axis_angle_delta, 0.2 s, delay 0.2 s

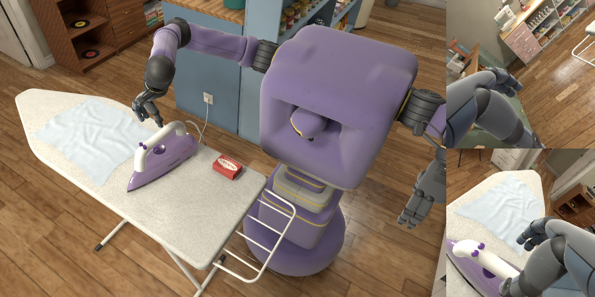R 520 -399 1085, 3 19 -98, -10 -98 -20, 61, tips 17 2 105, 26 79 107, 7 79 107. L 429 304 1118, -1 0 -100, -100 0 1, 83, tips 17 11 104, 26 -92 107, 7 -92 107. Camera 976 160 1713, -56 -37 -74, -55 83 0

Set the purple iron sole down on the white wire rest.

right position: -0.3 0.1 -4.4; rotation: -0.04 0.10 0.99 2.2; gripper: 5.8; thumb: 0.0 0.1 0.0; index: 0.0 -0.2 0.0; middle: 0.0 -0.1 0.0
left position: 0.0 0.0 0.0
